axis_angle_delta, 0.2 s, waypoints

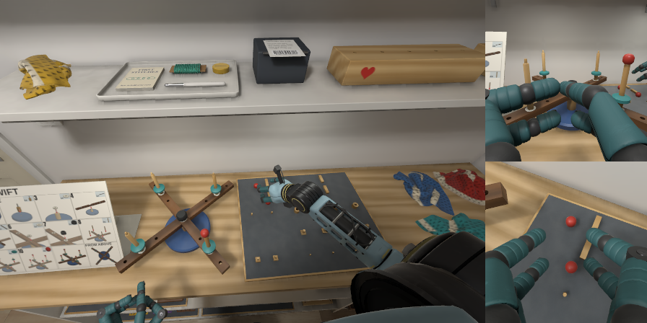R 500 -305 113, 73 7 -68, 9 -100 -1, 40, tips 19 -28 131, 19 28 131, -19 28 131, -19 -28 131. L 320 134 193, 89 -43 16, -43 -90 0, 0, tips 1 0 133, 19 -13 105, -19 -13 106, -19 13 105. Base. Head -24 46. Camera 124 -34 724, 64 -28 -72, -41 -91 0

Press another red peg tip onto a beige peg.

right position: 0.5 -0.9 -2.8; rotation: -0.04 0.02 -1.00 10.0; index: 0.0 0.0 0.0; middle: 0.0 0.0 0.0; ring: 0.0 0.0 0.0
left position: 0.0 0.0 0.0; rotation: -0.40 -0.90 -0.18 0.1; gripper: 0.0; thumb: 0.0 0.0 0.0; index: 0.0 0.0 0.0; middle: 0.0 0.0 0.0; ring: 0.0 0.0 0.0
base: 0.0 0.0 0.0
